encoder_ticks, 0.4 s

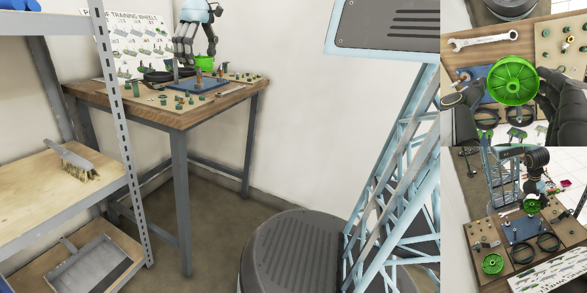R joints 23 31 16 121 -16 30 -70, 601 -91 924, 0 0 -100, 25 97 0, 100, tips 0 -64 176, 30 52 178, 0 60 178, -30 52 178. Torso joints 530. Base. Camera 146 586 1012, 40 -78 -49, -88 -48 3
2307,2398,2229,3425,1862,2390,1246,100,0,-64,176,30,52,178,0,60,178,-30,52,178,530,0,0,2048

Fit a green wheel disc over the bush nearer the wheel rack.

2301,2410,2222,3426,1856,2378,1252,86,0,-50,176,30,47,178,0,48,178,-30,45,178,530,0,0,2048
